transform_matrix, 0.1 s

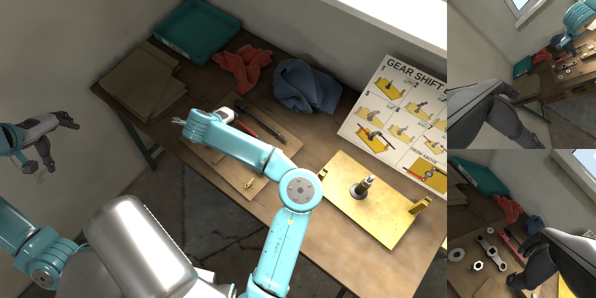R 608 -48 962, -1 0 -100, 94 -34 0, 49, tips 15 15 124, 21 78 126, 4 79 125. L 378 277 1161, 0 0 -100, -100 0 0, 96, tips 15 12 123, 21 -106 124, 4 -106 125. Base. Camera 138 -220 1830, 42 16 -89, 25 -97 -5
right matrix: 0.343 0.939 -0.005 0.608 0.939 -0.343 -0.001 -0.048 -0.003 -0.004 -1.000 0.962; gripper: 0.049; thumb: 0.015 0.015 0.124; index: 0.021 0.078 0.126; middle: 0.004 0.079 0.125
left matrix: 0.000 -1.000 0.000 0.378 -1.000 0.000 0.001 0.277 -0.001 0.000 -1.000 1.161; gripper: 0.096; thumb: 0.015 0.012 0.123; index: 0.021 -0.106 0.124; middle: 0.004 -0.106 0.125
base: 0.000 0.000 0.000

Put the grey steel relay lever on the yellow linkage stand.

right matrix: 0.424 0.906 -0.005 0.646 0.906 -0.424 -0.001 -0.028 -0.003 -0.004 -1.000 0.922; gripper: 0.038; thumb: 0.015 0.016 0.124; index: 0.021 0.076 0.126; middle: 0.004 0.077 0.125
left matrix: 0.000 -1.000 0.000 0.378 -1.000 0.000 0.000 0.278 0.000 0.000 -1.000 1.161
